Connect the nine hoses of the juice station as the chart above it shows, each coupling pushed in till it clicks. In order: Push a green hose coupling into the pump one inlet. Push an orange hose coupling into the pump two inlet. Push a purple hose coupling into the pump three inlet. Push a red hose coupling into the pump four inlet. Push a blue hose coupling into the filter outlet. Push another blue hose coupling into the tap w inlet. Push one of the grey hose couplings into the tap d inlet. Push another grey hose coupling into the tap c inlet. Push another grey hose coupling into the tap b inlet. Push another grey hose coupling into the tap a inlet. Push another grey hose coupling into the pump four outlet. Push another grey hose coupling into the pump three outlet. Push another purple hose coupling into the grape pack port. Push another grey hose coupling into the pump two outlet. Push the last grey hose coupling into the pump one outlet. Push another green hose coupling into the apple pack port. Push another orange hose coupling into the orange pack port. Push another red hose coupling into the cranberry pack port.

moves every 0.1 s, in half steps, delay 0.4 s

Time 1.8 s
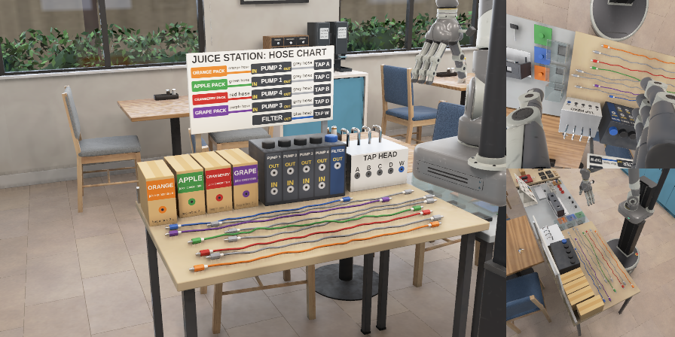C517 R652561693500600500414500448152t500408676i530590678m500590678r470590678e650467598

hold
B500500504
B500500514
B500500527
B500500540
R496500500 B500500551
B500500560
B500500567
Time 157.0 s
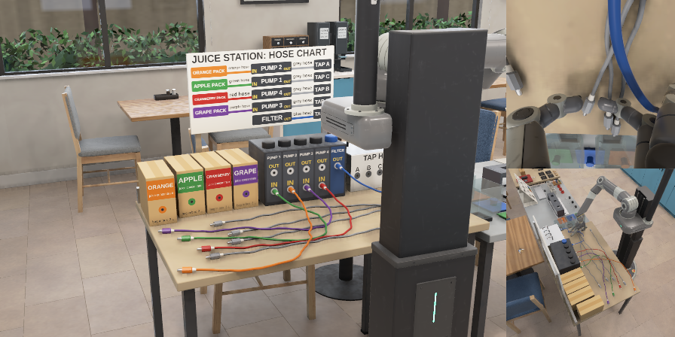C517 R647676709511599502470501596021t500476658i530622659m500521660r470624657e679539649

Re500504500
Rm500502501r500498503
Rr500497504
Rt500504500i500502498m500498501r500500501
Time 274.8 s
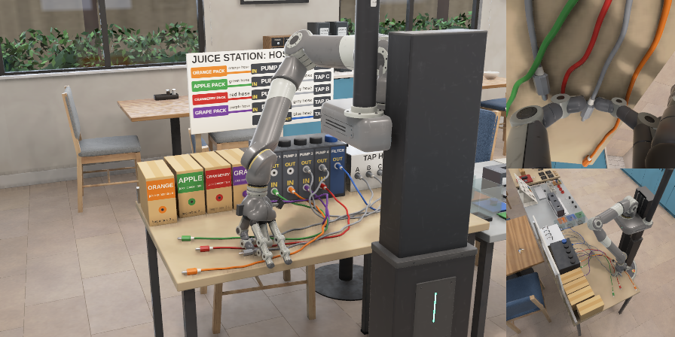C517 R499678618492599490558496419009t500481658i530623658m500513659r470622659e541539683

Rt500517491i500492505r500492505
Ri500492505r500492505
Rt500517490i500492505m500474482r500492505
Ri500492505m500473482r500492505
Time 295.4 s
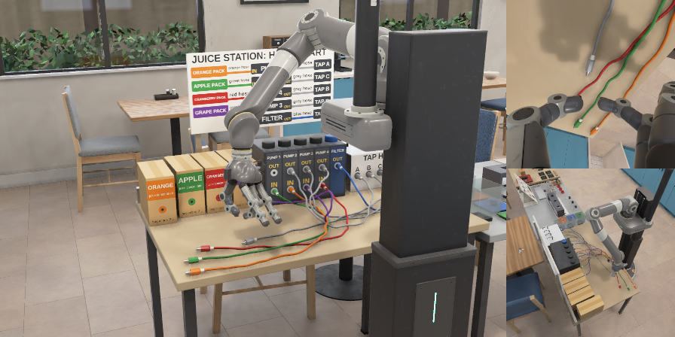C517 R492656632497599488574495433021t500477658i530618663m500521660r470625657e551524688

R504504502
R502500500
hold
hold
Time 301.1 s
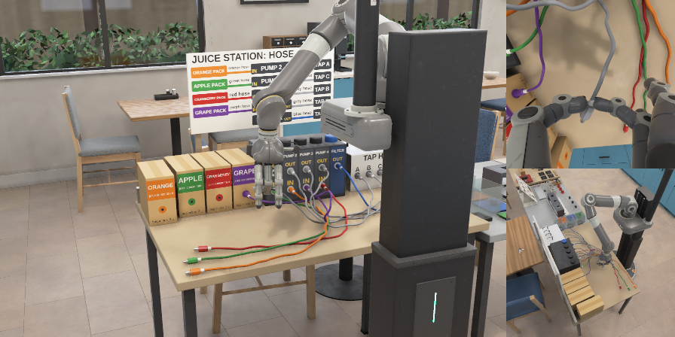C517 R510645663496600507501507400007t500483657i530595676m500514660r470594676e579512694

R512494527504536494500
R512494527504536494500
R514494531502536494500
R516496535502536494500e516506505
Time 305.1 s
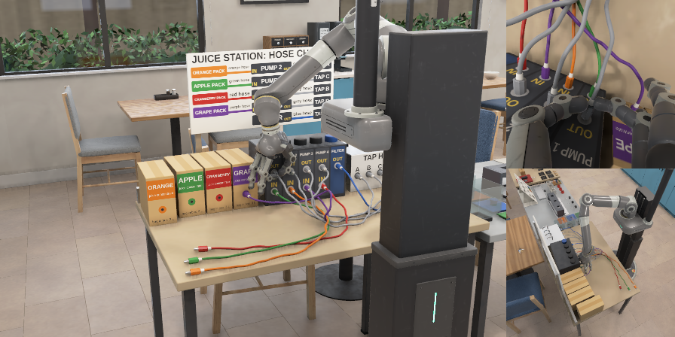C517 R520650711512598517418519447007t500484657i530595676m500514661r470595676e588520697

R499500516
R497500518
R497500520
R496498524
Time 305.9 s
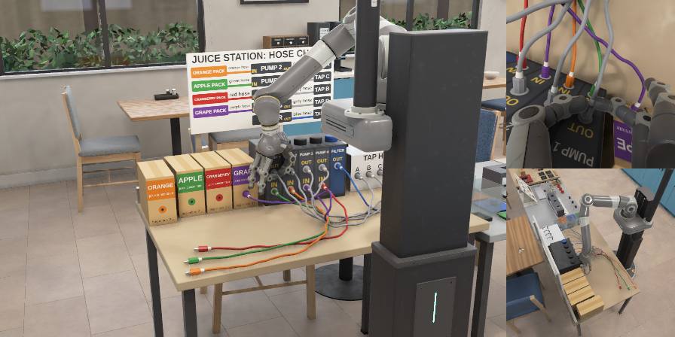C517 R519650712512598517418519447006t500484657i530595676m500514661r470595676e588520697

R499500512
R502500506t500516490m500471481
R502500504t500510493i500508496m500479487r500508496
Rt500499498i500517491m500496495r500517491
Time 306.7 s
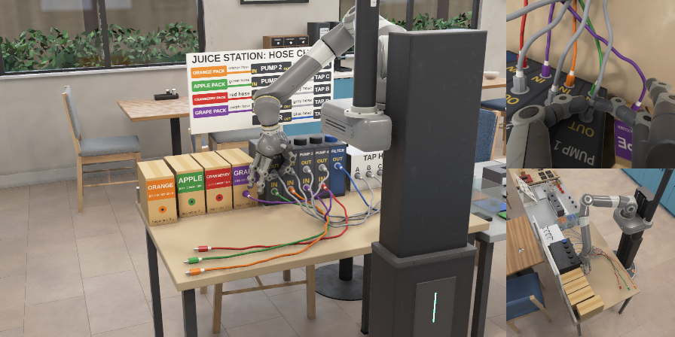C517 R519650712512598518417520447008t500483657i530603673m500515660r470603673e587520697

Rm500501500r500505495
Rr500504496
Rm500498500r500505496
Rr500503497
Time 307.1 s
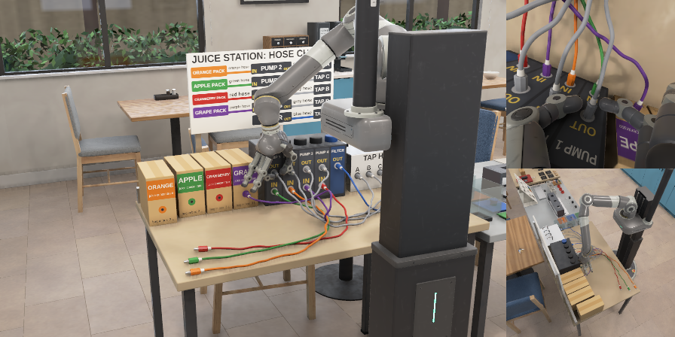C517 R520650713512598517417520447027t500474658i530623658m500525660r470621660e588520697

Rr500503497
hold
R500500500498500498500
R500500498494502496500
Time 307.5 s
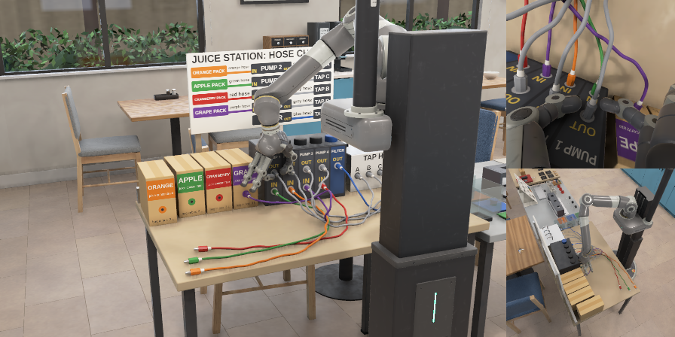C517 R520650713512598517417520448027t500474658i530624658m500524660r470623659e588520697

R500500496492504493500
R498500494490506493500
R498500494490506493500
hold
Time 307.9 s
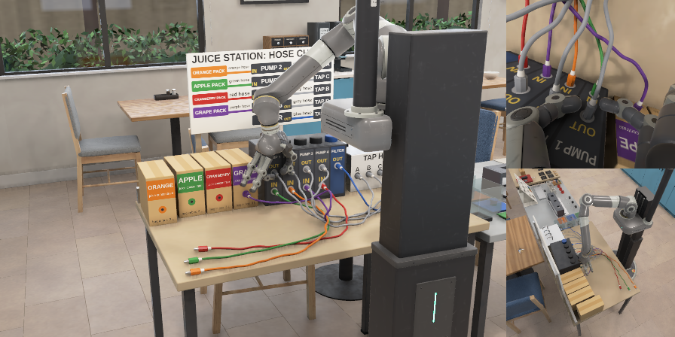C517 R520650713513598516417520448026t500474658i530624658m500523660r470624657e587520697

R500498498498502500500
hold
Rt500505500i500501499m500496500
hold
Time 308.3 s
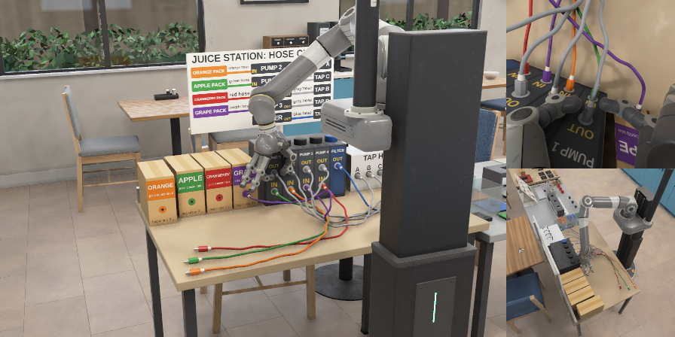C517 R520650711518598509416520449026t500474658i530624658m500523660r470624657e584521697

Rm500496500
Rt500503500m500496500
Rt500503500m500496500
Rt500503500m500496500
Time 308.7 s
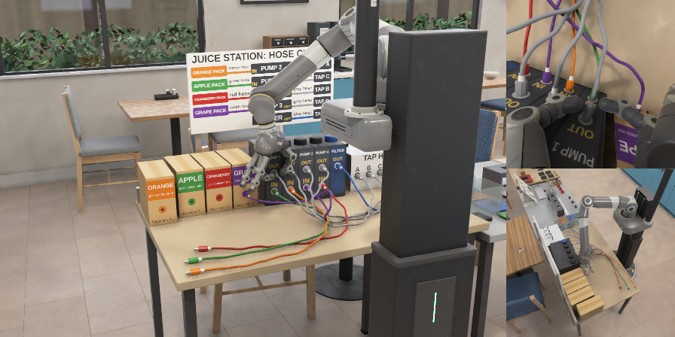C517 R520650711518598509416520450022t500476658i530623658m500522660r470624657e585521697

Rt500504500m500496500
Rt500504500m500496500
Rt500499500m500495501
Rt500505497i500500499m500492496r500497502
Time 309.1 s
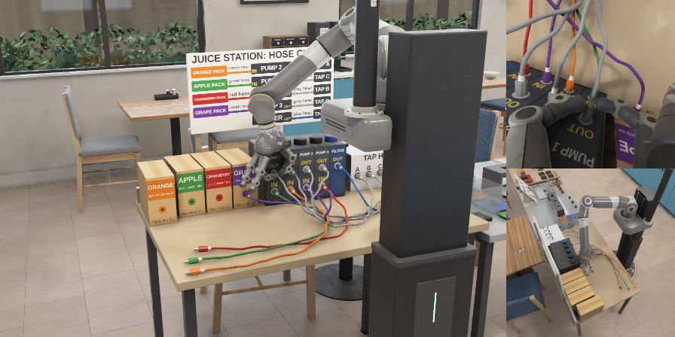C517 R520650711518598509416520450013t500480658i530623659m500516660r470624657e585521697

Rt500511494i500497502m500483490r500493506
Rt500517490i500494505m500476483r500492506
Rt500517490i500494505m500476483r500492506
Rt500517490i500495504m500475483r500492506
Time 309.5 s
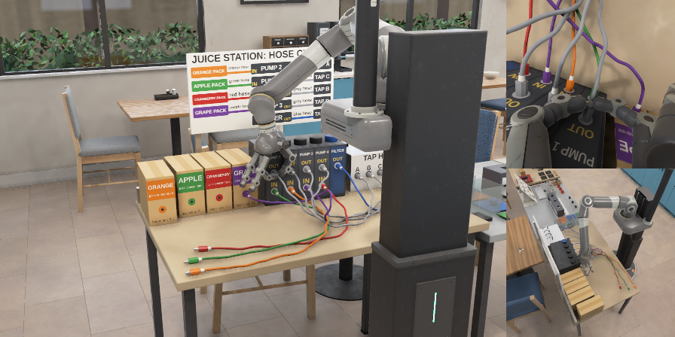C517 R520650711518598509416520450009t500481658i530623659m500514661r470624657e585521697

Ri500496503r500492505
Ri500496503m500475483r500492505
Rt500517490r500492505
Ri500498501r500492505
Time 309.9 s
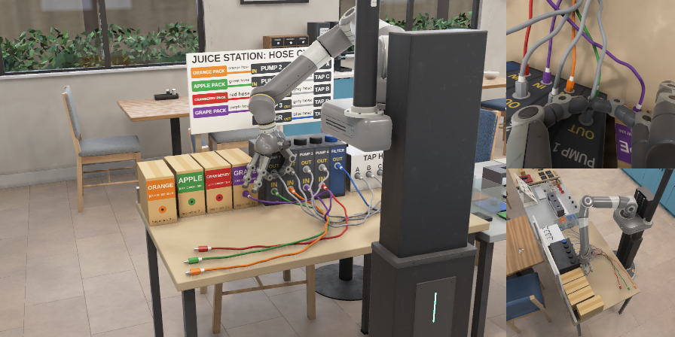C517 R520650711518598509416520450005t500484657i530613667m500512659r470615664e585521697

Rr500492504
Rr500492504
Ri500497502r500493503
Ri500495503
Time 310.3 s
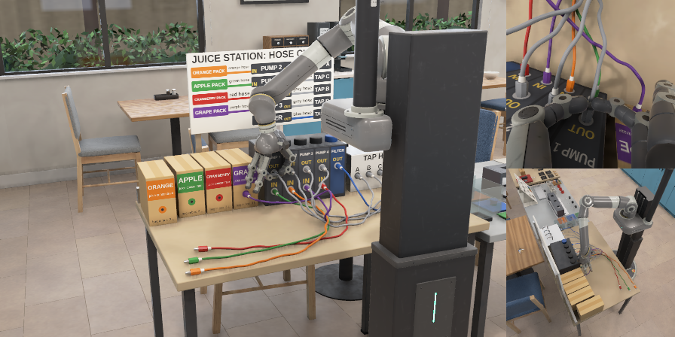C517 R520650711518598509416520450004t500484657i530608670m500512659r470604671e585521697

hold
hold
hold
Ri500498501
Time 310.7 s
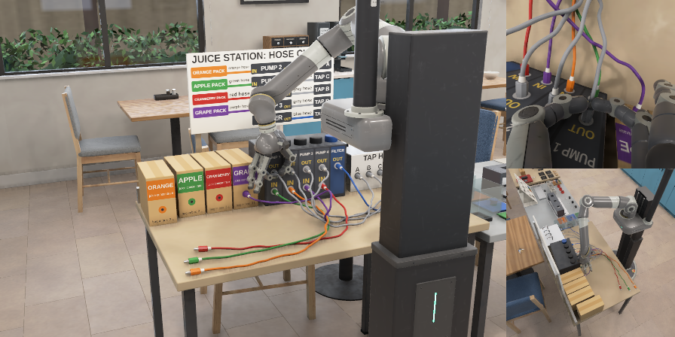C517 R520650711518598509415520450004t500484657i530606672m500512659r470595675e585521697

R498500502
R494500504
R494500506
R491500509i500498501
R491500513
R489498515
R489498517e496508502
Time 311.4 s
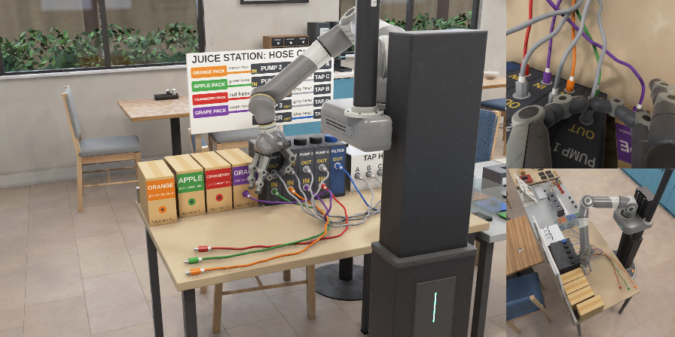C517 R520650711518598508415520450004t500484657i530602674m500512659r470595676e585521697

hold
hold
hold
hold
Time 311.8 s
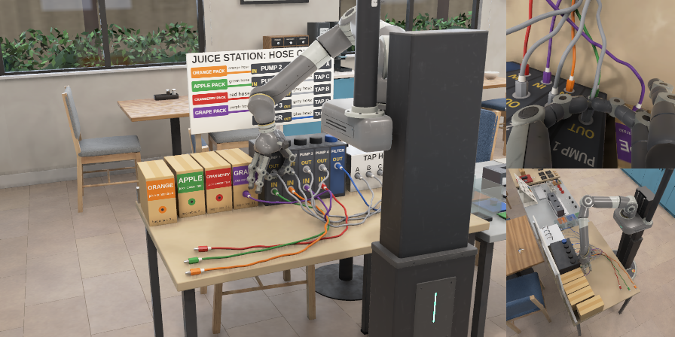C517 R519649711518598508415520451004t500484657i530600674m500512659r470595676e584522697

R493500518
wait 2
R493500516
R493498516
R493496516
hold
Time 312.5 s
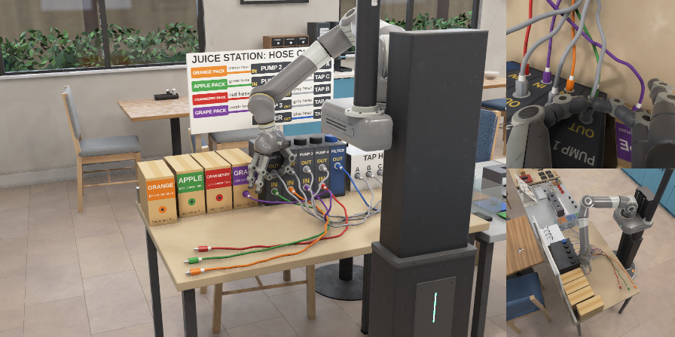C517 R519649711518598508415520451004t500484657i530600674m500512659r470595676e585522697

R489498515
R489500515
R489504513
R491506513
R495506516
R497506516
R497502516
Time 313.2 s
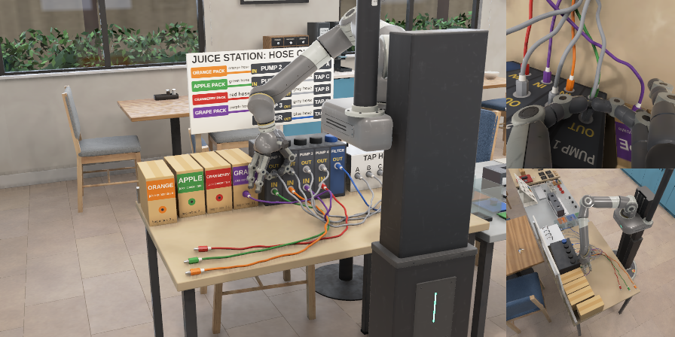C517 R519649711518598508415520451004t500484658i530600674m500512659r470595676e584522697

R497500516
R495500516
R493502514
hold
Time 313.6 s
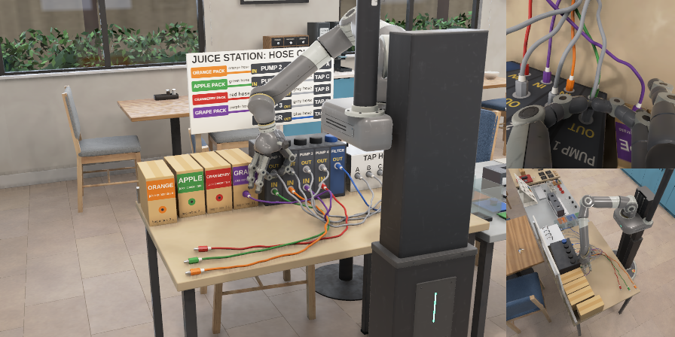C517 R520649711518598509415520451004t500484658i530600674m500512659r470595676e585522697

hold
R495502508
R498502502i500499500
R498502500t500511493i500505497m500482489r500508497
Rt500499498i500515491m500499497r500519490
Rt500491502i500516490m500510501r500522487
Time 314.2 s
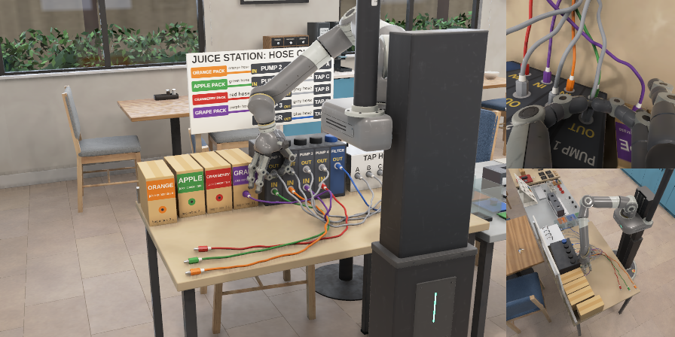C517 R520649711518598509415520451004t500484658i530600674m500512659r470595676e585522697

Rt500490502i500514490m500513502r500518487
Rt500491502i500510492m500512502r500513490
Rt500496500i500509492m500505501
Rt500499499
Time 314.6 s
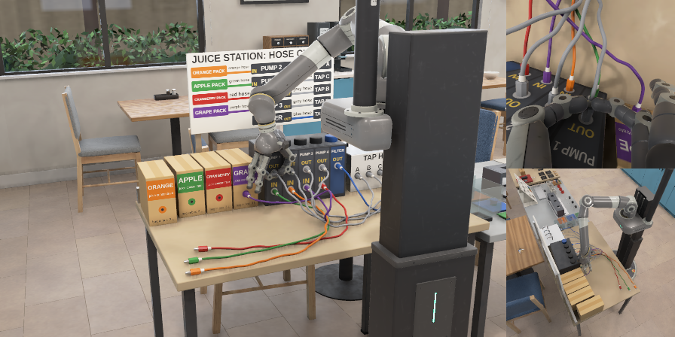C517 R519649711518598509415520450007t500482657i530610669m500512658r470608670e585521697

hold
hold
hold
hold
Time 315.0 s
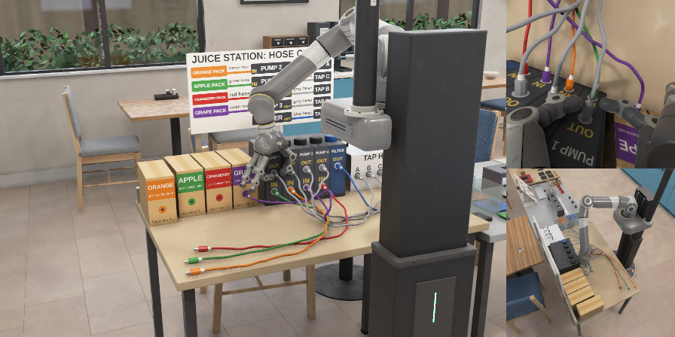C517 R519650711518598509416520450027t500474659i530621660m500524660r470624658e584521697

R500494500
R500488498
R499478490
R499470482e506480496
R498462472500498500500e508474495
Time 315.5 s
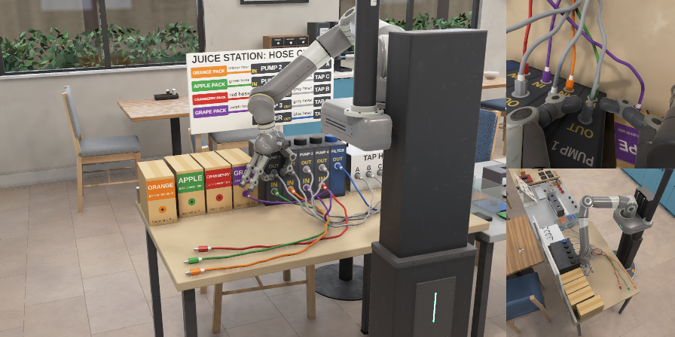C517 R519649711518598509416520450027t500474658i530625657m500524660r470625657e584521697

R497460462500494500500t500501500e505468492
R494466449500490500500t500503499i500499501m500496498r500499501e501470492
R486474437500484502500t500502500i500501500m500498500r500500499e496476494
R475484432500478504500t500503499i500498502m500496498r500499501e486484495
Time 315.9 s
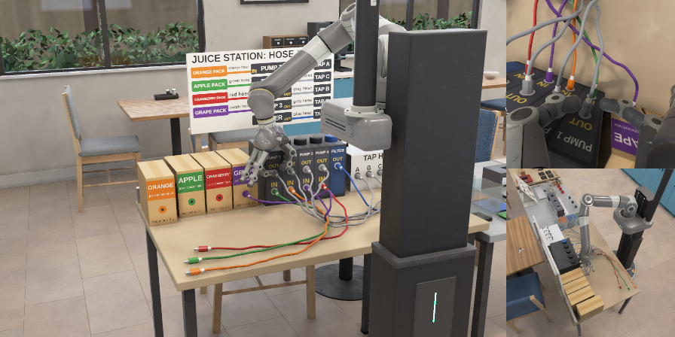C517 R519643707518598509416520449027t500474658i530625657m500524660r470625657e586516696

R465490431500472506500t500505498i500493506m500492497r500496503e476490494
R459494433500468506500t500500499i500499500m500498500r500502498e472494494
R456494435500464506500t500499501i500502498m500503502r500503497e470496494
R458496435498464506500
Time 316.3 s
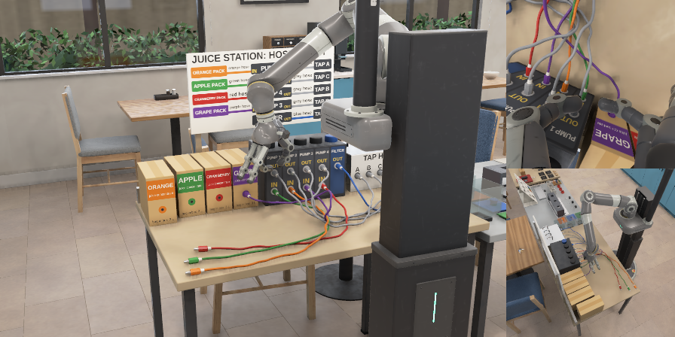C517 R517637696515598511421519441022t500476658i530625657m500522659r470623659e586512695

R460498435497464508500
R462500435497464508500
R462502437497464508500
R464506439495464508500e476512498
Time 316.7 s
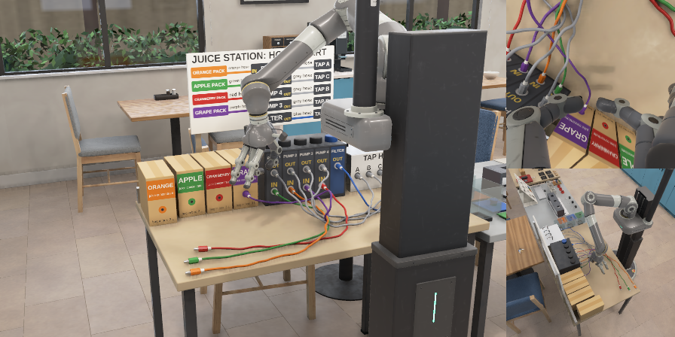C517 R507636682508599514438516423019t500477657i530623658m500520659r470623658e580510694

R466506443496464506500e478516500
R466504443496464506500
R464504441496466506500
R462504441495466508500
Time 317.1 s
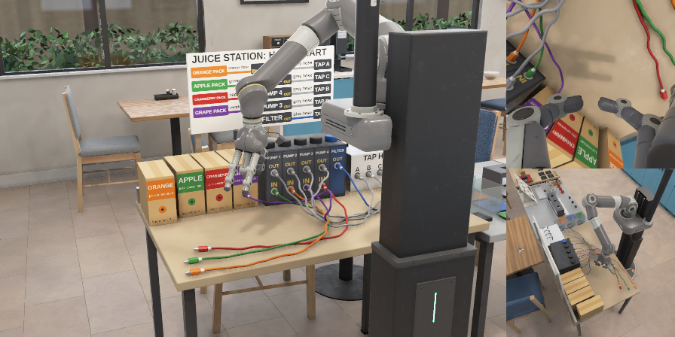C517 R498636667499599513461512409021t500477658i530624657m500522660r470624657e573509692

R464504443495464508500
R464502443494464506500e474518496
R464502443494464506500
R466504445494464506500
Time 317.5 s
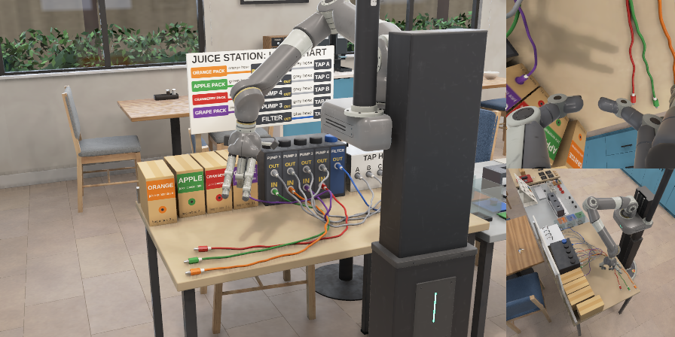C517 R490637654492599509487508401021t500477658i530624657m500522660r470624657e566512691

R468506446494466504500
R468510446494468504500
R466518445494470504500e466532492
R466528443494472502500
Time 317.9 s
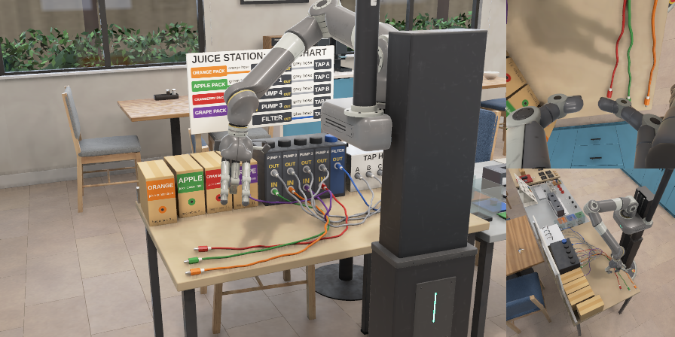C517 R481638640486599500518503402021t500477658i530624657m500522660r470624657e557516689

R464538443494476502500
R464546441494480502500
R464550441496482502500
R466552443496482502500e452552473
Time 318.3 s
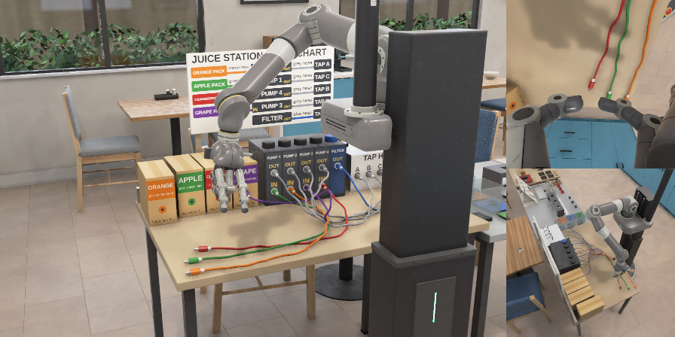C517 R473642628485599493541499409021t500477658i530624657m500522660r470624657e548522686

R466550445496482502500e458554473
R471542454498486502500
R478532464498490502500
R488522477498494502500
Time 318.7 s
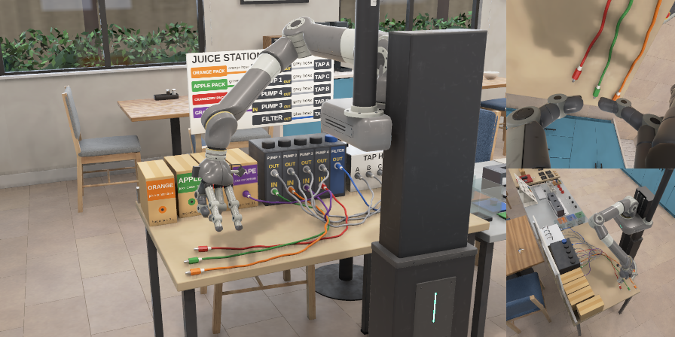C517 R465653615486598487554496416021t500477658i530624657m500522660r470624657e536532680

R493512485498496502500
R494504494
hold
hold
